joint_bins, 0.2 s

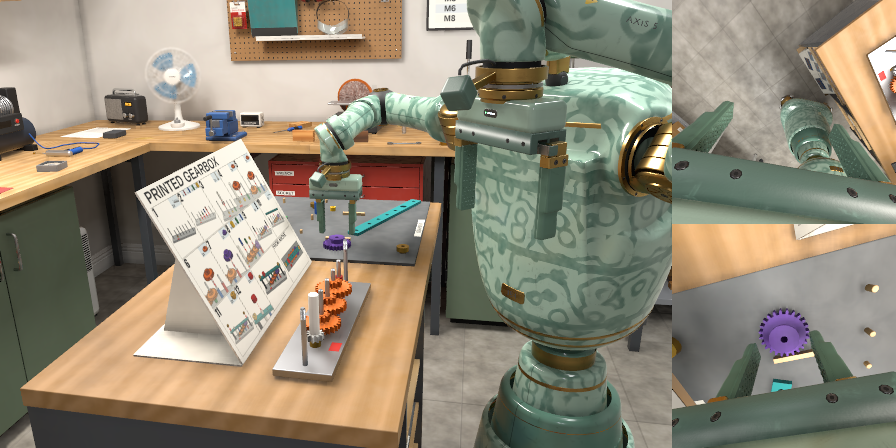R joints 77 93 -73 135 119 -103 25, 324 -382 52, 0 0 -100, 76 -65 0, 57. L joints 136 50 -102 90 164 -135 91, 486 305 295, 0 0 -100, 0 -100 0, 110. Torso joints 285. Base. Camera 932 771 490, -44 -84 -31, -88 47 -3

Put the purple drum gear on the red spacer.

124 127 124 127 119 135 125 133 128 128 128 128 128 128 128 255 128 128 128 128
